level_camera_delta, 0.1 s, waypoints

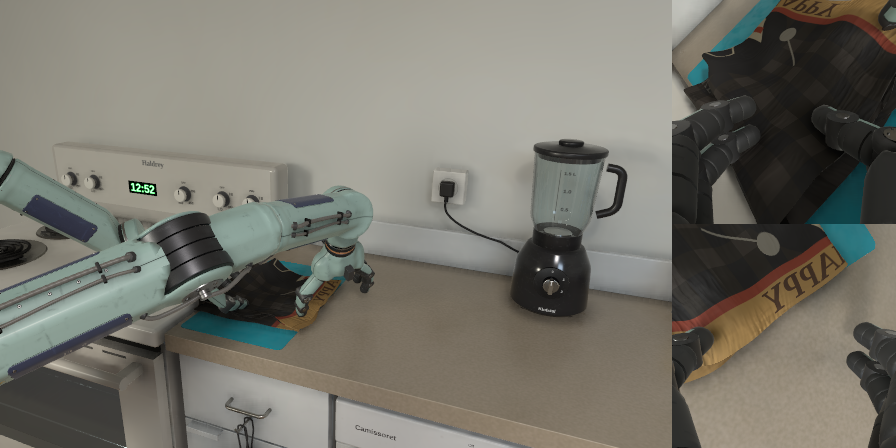R 0 526 1067, -7 85 52, 85 -22 48, 131, tips 0 -79 177, 15 75 178, -15 75 178. L -221 531 1093, 60 60 54, 42 34 -84, 51, tips 0 38 177, 15 -35 178, -15 -35 178. Camera 569, 0 32 95, 100 -1 0

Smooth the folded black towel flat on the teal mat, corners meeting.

R501502500500500498497t500504501i500500500m500501500 L502495499499499502499t500498499i500500500m500499500
